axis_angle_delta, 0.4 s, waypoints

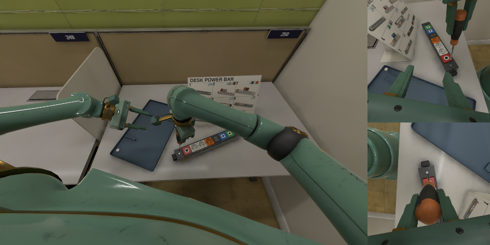R 353 101 979, 2 6 -100, 76 65 5, 33. L 373 270 997, 34 -75 -57, -94 -19 -30, 55. Base. Head 16 54. Camera 116 22 1424, 56 16 -81, 27 -96 0

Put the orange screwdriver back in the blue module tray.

right position: 2.1 -5.5 0.1; rotation: 0.60 0.10 -0.79 32.1; gripper: 2.3
left position: 0.1 -9.1 0.0; rotation: -0.77 -0.48 0.41 0.2
